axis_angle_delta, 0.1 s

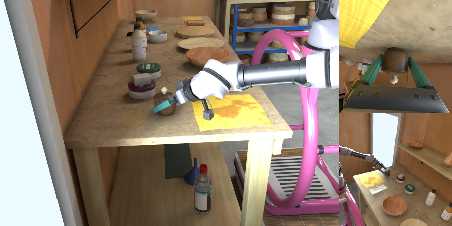R 350 -668 26, -60 -55 -58, 68 -73 -1, 69. Camera 1249 -672 475, -88 1 -47, 3 100 -3

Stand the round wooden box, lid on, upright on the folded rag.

position: 0.1 0.0 0.0; rotation: -0.06 -1.00 0.04 0.2; gripper: 6.2
